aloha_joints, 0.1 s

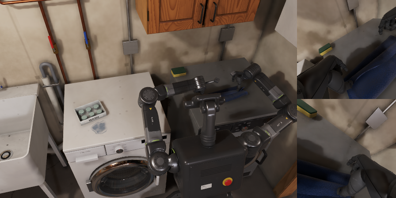R joints 108 72 -68 98 -108 81 -147, 581 -428 38, 0 0 -100, 99 -16 0, 53, tips 15 1 124, 15 93 125, 6 44 74, -10 41 65, -21 39 59. L joints 128 0 -94 85 76 -67 87, 549 -178 37, -5 -26 -97, -99 16 0, 19, tips 15 -23 124, 15 -71 125, 7 -43 74, -10 -40 66, -21 -39 59. Torso joints 104. Camera -442 386 1081, 69 -15 -70, -23 -97 -1
[2.226, 0.004, -1.638, 1.481, 1.327, -1.171, 1.520, 0.20, 0.015, -0.023, 0.124, 0.015, -0.071, 0.125, 0.007, -0.043, 0.074, -0.010, -0.040, 0.066, -0.021, -0.039, 0.059, 1.883, 1.259, -1.195, 1.704, -1.879, 1.409, -2.566, 0.55, 0.015, 0.001, 0.124, 0.015, 0.093, 0.125, 0.006, 0.044, 0.074, -0.010, 0.041, 0.065, -0.021, 0.039, 0.059, 0.104]

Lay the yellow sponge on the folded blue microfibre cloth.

[2.229, 0.016, -1.644, 1.424, 1.358, -1.150, 1.449, 0.19, 0.015, -0.024, 0.124, 0.015, -0.070, 0.125, 0.007, -0.043, 0.073, -0.010, -0.040, 0.066, -0.021, -0.039, 0.059, 1.900, 1.172, -1.200, 1.617, -1.905, 1.421, -2.573, 0.54, 0.015, 0.001, 0.124, 0.015, 0.093, 0.125, 0.006, 0.044, 0.074, -0.010, 0.041, 0.066, -0.021, 0.039, 0.059, 0.105]
